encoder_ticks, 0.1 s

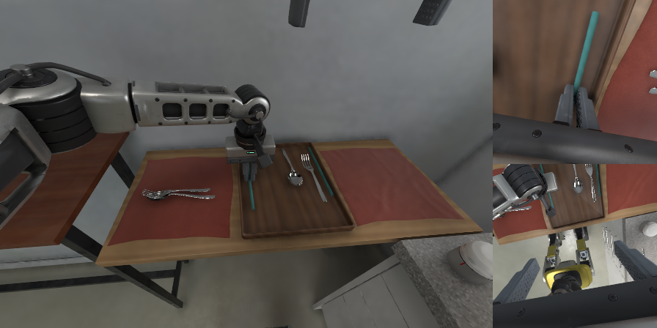R joints 133 34 -82 96 -47 115 -105, 317 -129 381, 0 0 -100, 0 -100 0, 110. L joints 93 3 -103 77 -85 78 -108, 450 -44 19, 0 0 -100, 1 100 0, 6. Torso joints 431. Base. Head -5 45. Camera 121 -7 396, 70 -6 -71, -9 -100 0
3567,2432,1120,3136,1513,3358,851,110,3101,2086,881,2924,1085,2941,824,6,431,0,0,2048,1991,2559

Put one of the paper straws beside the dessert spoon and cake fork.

3567,2432,1120,3136,1513,3358,852,110,3105,2087,884,2926,1088,2945,824,5,431,0,0,2048,1991,2560
